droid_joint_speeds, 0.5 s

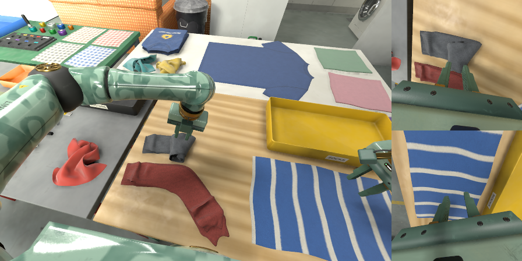R joints 73 82 -79 124 111 -99 -35, 353 -375 981, 0 0 -100, 95 31 0, 33. L joints 84 22 -95 94 115 -118 116, 454 117 946, -1 25 -97, 5 -97 -25, 26. Torso joints 376. Base. Head 10 52. Camera 127 13 1406, 61 11 -79, 17 -99 0

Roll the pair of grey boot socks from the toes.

[0.00, 0.00, 0.00, 0.00, 0.00, 0.00, 0.00, 0.70, -0.01, -0.18, -0.10, -0.16, -0.03, -0.09, -0.05, 0.59, 0.000, 0.000, 0.000, 0.000, 0.00, 0.00]
